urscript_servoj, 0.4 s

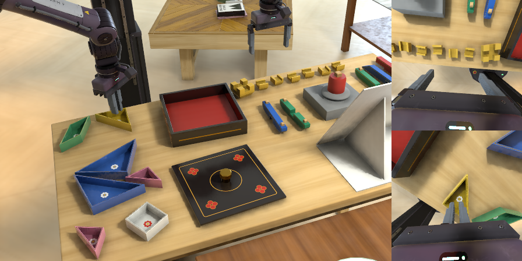R joints 80 16 -130 115 -53 -26 -40, 251 -69 828, 0 0 -100, 69 -72 0, 10. L joints 83 114 -118 124 -59 -16 94, 204 449 904, 0 0 -100, 0 -100 0, 110. Torso joints 829. Base. Camera 1398 -122 1557, -78 20 -60, 29 95 -7
servoj([1.3939, 0.2800, -2.2735, 2.0152, -0.9265, -0.4591, -0.6926]) # right
rq_move(231) # right
servoj([1.4425, 1.9952, -2.0586, 2.1562, -1.0217, -0.2739, 1.6413]) # left
rq_move(0) # left
set_torso([0.829])
set_base([0.000, 0.000, 0.0000])

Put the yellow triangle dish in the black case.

servoj([1.3355, 0.3039, -2.2443, 1.9755, -0.9382, -0.4846, -0.7455]) # right
servoj([1.4420, 1.9932, -2.0619, 2.1540, -1.0178, -0.2746, 1.6401]) # left
set_torso([0.830])
